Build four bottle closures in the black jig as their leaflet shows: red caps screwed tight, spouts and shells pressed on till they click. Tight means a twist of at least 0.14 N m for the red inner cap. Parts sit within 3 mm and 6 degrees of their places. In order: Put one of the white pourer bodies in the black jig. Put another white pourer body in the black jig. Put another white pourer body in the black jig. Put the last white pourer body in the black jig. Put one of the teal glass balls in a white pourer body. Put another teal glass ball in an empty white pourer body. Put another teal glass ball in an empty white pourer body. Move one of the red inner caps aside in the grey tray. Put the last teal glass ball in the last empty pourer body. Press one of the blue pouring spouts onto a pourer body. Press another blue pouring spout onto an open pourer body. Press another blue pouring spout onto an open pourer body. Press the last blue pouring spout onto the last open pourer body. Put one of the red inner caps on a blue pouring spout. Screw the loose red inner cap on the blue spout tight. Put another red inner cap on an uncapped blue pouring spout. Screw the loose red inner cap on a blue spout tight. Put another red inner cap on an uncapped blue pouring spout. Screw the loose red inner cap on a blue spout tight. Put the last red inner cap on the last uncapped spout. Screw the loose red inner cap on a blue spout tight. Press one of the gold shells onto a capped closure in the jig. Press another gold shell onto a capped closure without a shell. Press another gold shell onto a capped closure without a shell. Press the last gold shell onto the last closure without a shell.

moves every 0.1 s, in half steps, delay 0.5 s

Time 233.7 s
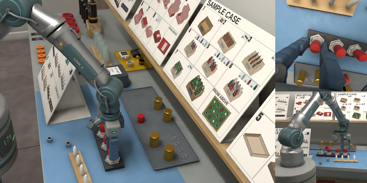C533 R484705472501600500465500594038e416576488

hold
hold
R500494500
R503494501500500500462
R502494499
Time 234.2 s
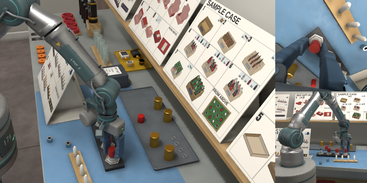C533 R482706470500600500417500555038e415575487

hold
hold
R498498501
R498500501499506498500
R499500503499514498500
R501500504500532500500
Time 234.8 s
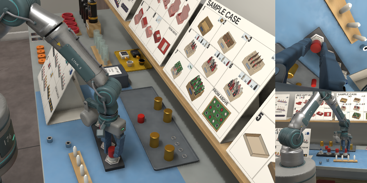C533 R482705470499600500417500556029e415576487

R502500506500552500500
R506500508500578500500
R509500508499600499500
R511500505498612499500
R512500503498614499500
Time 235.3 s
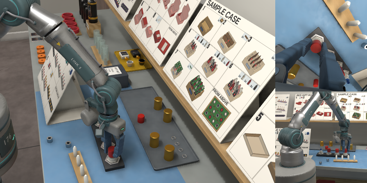C533 R483705470500600500421500561029e415576487

R513500498500614500500
R512500496498614500500
R511500494498614498500
R509500491497612499500
R507500490497612500500
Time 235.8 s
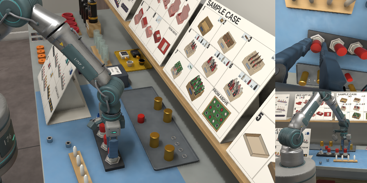C533 R485705471500600500491500600029e416577488

R506500487497614500500
R502500485497614498500
R499500485496614499500
R496500485498614500500
R493500487498614500500
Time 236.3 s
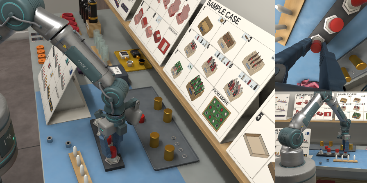C533 R488705470499600501581500559029e418579487

R490500486498612501500
R487500489497612502500
R485500492497614503500
R484500495499610502500
R486500498499590502500
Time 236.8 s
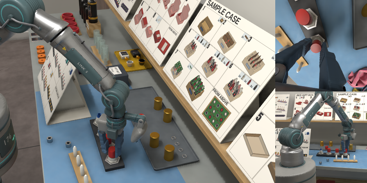C533 R489705466500600501592500461029e418580485

R488500499498566501500
R492500501498536502500
hold
hold
hold
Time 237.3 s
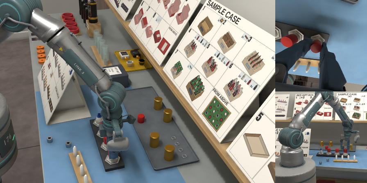C533 R486706464501600501516501401029e417579484

R498500500500498500515
R498500500500498500509
hold
hold
R498496502500488500500
R502496500500468500500
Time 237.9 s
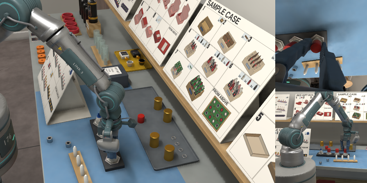C533 R485706464500600500493500400029e417578484

R506498500500440500500
R510498500500414500500
R513498504500396500500
R512496508502392501500
R509498512503392499500
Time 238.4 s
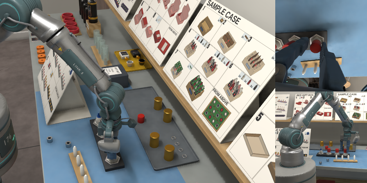C533 R485706464500600500500500400038e417578484

R508496515501392499500
R505498516502390499500
R501498517502390499500
R496498517502392500500
R495496518502392500500
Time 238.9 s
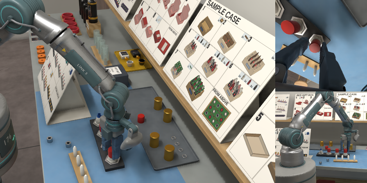C533 R489706465499600500574501433038e418580484

R492496515500392498500
R491498514501392498500
R487498513502392501500
R485498510501392501500
R483498507502392499500
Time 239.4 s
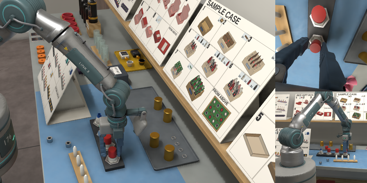C533 R489706469500600500597500525038e419580486

R480498505502392499500
R482496500500392500500
R482496497500392500500
R485498495502402500500
R489498496502424501500
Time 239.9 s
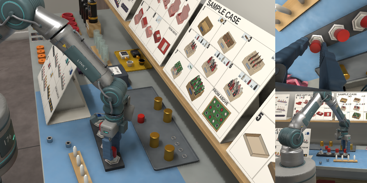C533 R487706472500600500532500595038e418578488

R492498498500452500500
hold
R497498500499494501500
hold
R499498501500500500500
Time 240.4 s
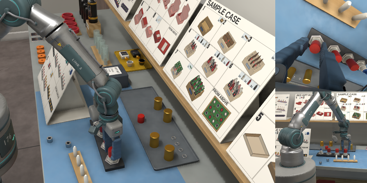C533 R483706471500600501443500582038e416576488

hold
hold
R500494500
R503494497500500500462
R501494499
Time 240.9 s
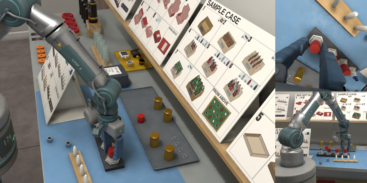C533 R482706471500600500431500572038e415576488

hold
hold
R499498501
hold
R499498501500502500500
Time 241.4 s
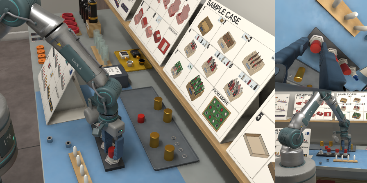C533 R483706470500600500431500573038e415576487

R499498501500506500500
R500500503500514500500
R502500504500530500500
R503500505498548499500
R506500505498572499500
R510500506500594500500
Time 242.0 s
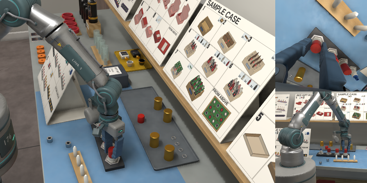C533 R483706470500600500432500573029e415576487

R512500503500604500500
R512500501498606500500
R512500498498606498500
R511500494498606498500
R510500492499606498500
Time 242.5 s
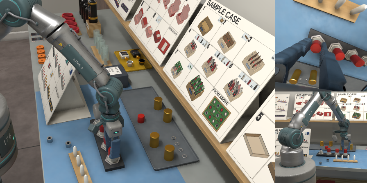C533 R484706471500600500469500595029e416576488

R508500490497606499500
R505500487497606500500
R502500487497606500500
R501500485498606499500
R498500485498606500500
